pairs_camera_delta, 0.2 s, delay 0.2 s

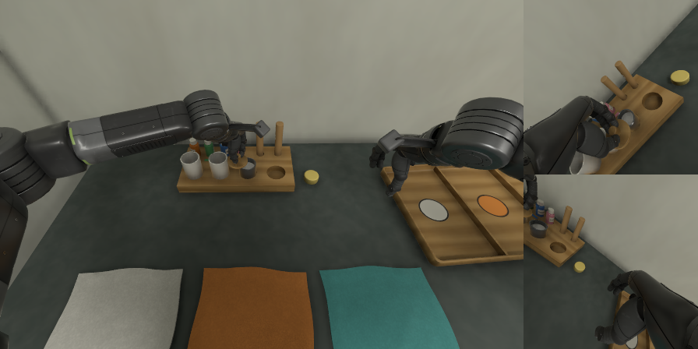R 266 3 517, 0 67 74, -1 -74 67, 66, tips 15 7 124, 23 87 126, 6 87 125, -10 40 66, -22 39 59. L -68 -50 644, -1 67 74, -21 72 -66, 9, tips 15 -35 124, 24 -60 125, 6 -58 125, -10 -42 56, -22 -42 51. Base. Head 3 46. Camera 590, 0 -67 -74

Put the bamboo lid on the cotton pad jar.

R: position x=+0 y=+0 z=+0 thumb thumb_x=+0 thumb_y=+0 thumb_z=+0 index index_x=+0 index_y=+0 index_z=+0 middle middle_x=+0 middle_y=+0 middle_z=+0 ring ring_x=+0 ring_y=+0 ring_z=+0 little little_x=+0 little_y=+0 little_z=-1 | L: position x=+26 y=-21 z=+48 rotation rx=+0.5 ry=-0.6 rz=+2.9 grip=-9 thumb thumb_x=+1 thumb_y=-13 thumb_z=-4 index index_x=-2 index_y=+7 index_z=-2 middle middle_x=+0 middle_y=+4 middle_z=-2 ring ring_x=+0 ring_y=+0 ring_z=+0 little little_x=+0 little_y=+0 little_z=-1 | base forward=+0 left=+0 turn_left=+0.0
